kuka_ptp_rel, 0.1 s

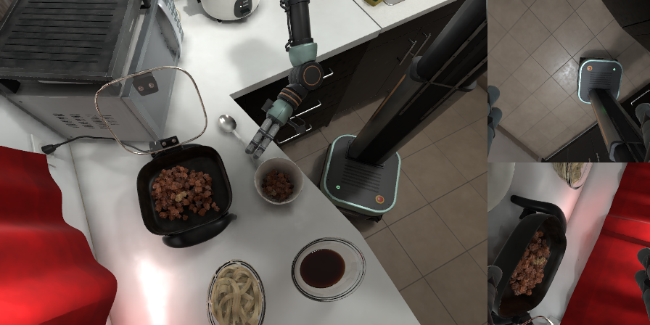R joints -50 74 113 134 47 -73, 446 -530 208, 88 -33 -34, 41 19 89, 126, tips 0 -75 146, 12 74 147, -12 74 147. L joints 11 117 140 -63 78 -46, 313 326 441, 0 0 -100, 0 -100 0, 126, tips 0 75 145, 12 -74 147, -12 -74 147. Torso joints 930. Camera 716 -429 822, -35 -17 -92, -32 94 -5

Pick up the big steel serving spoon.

R: PTP_REL {A1 -0.33, A2 -0.55, A3 -0.33, A4 2.39, A5 -0.07, A6 1.15}
L: PTP_REL {A1 0.15, A2 -0.28, A3 0.07, A4 -0.12, A5 0.25, A6 0.14}
